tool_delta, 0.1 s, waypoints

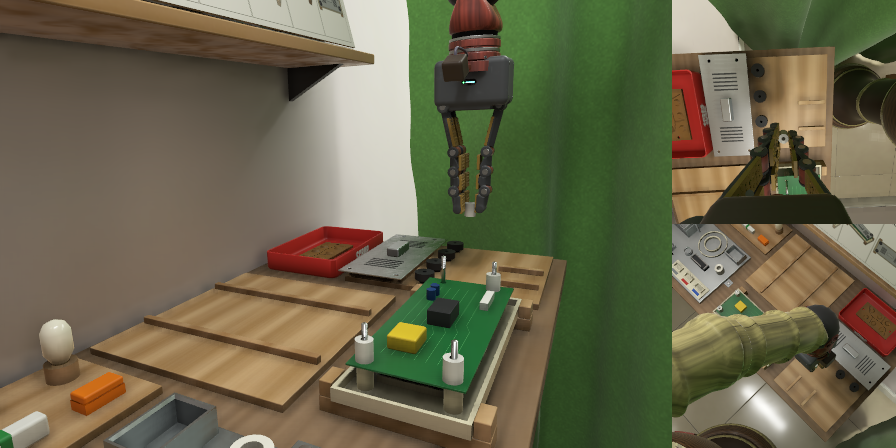R 180 116 642, 1 100 0, 88 -1 -47, 12. Camera 1056, -1 22 97, 100 3 0

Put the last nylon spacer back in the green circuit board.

R469500499500499500495
